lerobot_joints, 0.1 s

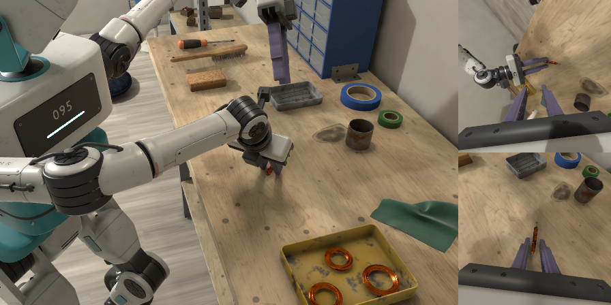R joints 98 -13 -96 53 -64 60 -28, 490 247 18, 0 52 -85, 100 -1 0, 26. L joints -12 110 32 96 -42 72 -153, 472 321 211, 40 -55 -73, -4 79 -62, 38. Torso joints 274. Camera 768 -458 678, -37 68 -63, 88 47 -1
{"right_j1.pos": 98.5, "right_j2.pos": -12.9, "right_j3.pos": -95.9, "right_j4.pos": 52.7, "right_j5.pos": -64.2, "right_j6.pos": 60.4, "right_j7.pos": -28.4, "right_grip.pos": 20, "left_j1.pos": -11.5, "left_j2.pos": 109.9, "left_j3.pos": 31.9, "left_j4.pos": 96.1, "left_j5.pos": -41.8, "left_j6.pos": 71.5, "left_j7.pos": -153.0, "left_grip.pos": 30, "t1.pos": 274.2}

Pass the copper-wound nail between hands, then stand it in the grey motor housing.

{"right_j1.pos": 98.5, "right_j2.pos": -12.9, "right_j3.pos": -95.9, "right_j4.pos": 52.7, "right_j5.pos": -64.2, "right_j6.pos": 60.4, "right_j7.pos": -28.5, "right_grip.pos": 0, "left_j1.pos": -11.5, "left_j2.pos": 109.9, "left_j3.pos": 31.9, "left_j4.pos": 96.1, "left_j5.pos": -41.9, "left_j6.pos": 71.5, "left_j7.pos": -152.9, "left_grip.pos": 30, "t1.pos": 274.2}
